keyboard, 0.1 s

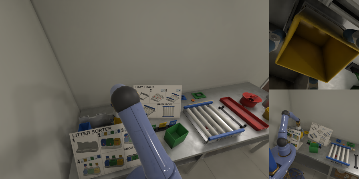R -104 707 517, -1 100 -1, 97 1 24, 102, tips 0 -58 147, 51 29 147, -53 30 147. Base. Camera 828, 0 61 79, 100 0 0

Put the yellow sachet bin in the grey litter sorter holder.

> z7 index 1 1 -1 middle 2 -1 0
